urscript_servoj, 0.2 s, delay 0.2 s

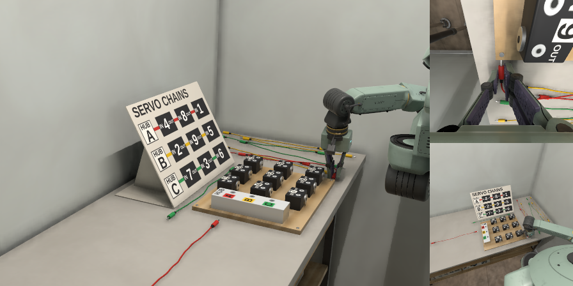R joints 99 112 -58 144 -62 101 -40, 453 -130 27, 0 -25 -97, 100 0 0, 10. Torso joints 527. Base. Camera 174 1448 604, 38 -87 -30, -91 -41 3
servoj([1.7355, 1.9467, -1.0159, 2.5081, -1.0751, 1.7571, -0.7058])
rq_move(234)
set_torso([0.527])
set_base([0.000, 0.000, 0.0000])

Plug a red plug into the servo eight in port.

servoj([1.7480, 1.9136, -0.9824, 2.4818, -1.0244, 1.7602, -0.7340])
rq_move(239)
set_base([0.000, 0.000, 0.0004])
